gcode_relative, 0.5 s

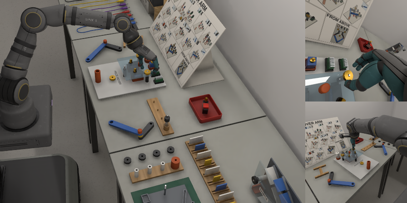R 575 62 77, 0 0 -100, 80 -59 0, 36, tips 13 15 104, 18 64 105, 4 64 105. Camera 353 -1159 1134, 14 69 -71, 99 -16 4

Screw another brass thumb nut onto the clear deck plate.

G91 G1 X-0.3 Y1.3 Z0.3 A-0.3 B0.3 C41.6 S36.4
